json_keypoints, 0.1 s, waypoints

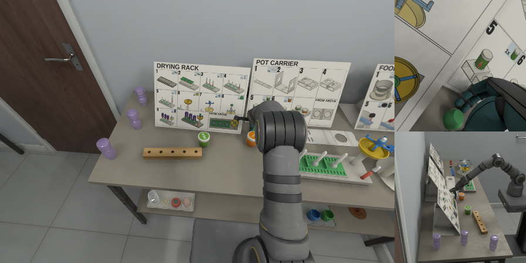R 616 -51 15, 0 0 -100, 90 -43 0, 40, tips 13 13 104, 18 66 105, 4 65 105. Base. Head 5 50. Camera 17 165 679, 64 6 -77, 9 -100 0
{"arm": {"points": [615.7, -51.1, 135.3, 589.1, -38.1, 15.2, 643.1, -63.8, 15.3], "thumb": [12.7, 13.4, 104.2], "index": [18.2, 66.0, 105.3], "middle": [3.6, 65.4, 105.0]}, "base": [0.0, 0.0, 0.000], "head": [0.087, 0.873]}

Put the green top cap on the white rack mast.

{"arm": {"points": [615.7, -51.1, 134.4, 589.0, -38.1, 14.3, 643.2, -63.8, 14.5], "thumb": [12.9, 13.9, 104.2], "index": [18.1, 66.2, 105.3], "middle": [3.7, 64.6, 105.0]}, "head": [0.090, 0.886]}
